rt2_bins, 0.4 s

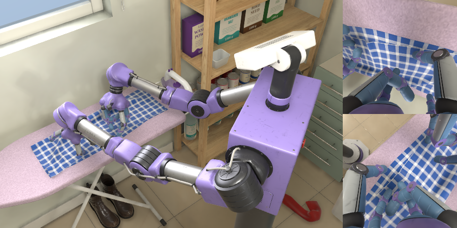R 735 -80 34, -2 42 -91, 91 -38 -19, 43, tips 0 -60 179, -26 0 113, 0 3 174, -47 0 178. L 812 39 41, 18 -33 -93, -46 81 -37, 52, tips 0 59 179, -25 0 114, 0 -12 179, -139 0 161. Camera -71 834 1255, 34 -64 -69, -89 -45 -2

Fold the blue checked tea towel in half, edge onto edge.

0 126 129 127 128 128 128 198 128 128 128 128 128 128 128 128 128 128 128 128 127 129 127 128 128 128 187 128 128 128 128 128 128 128 128 128 128 128 128
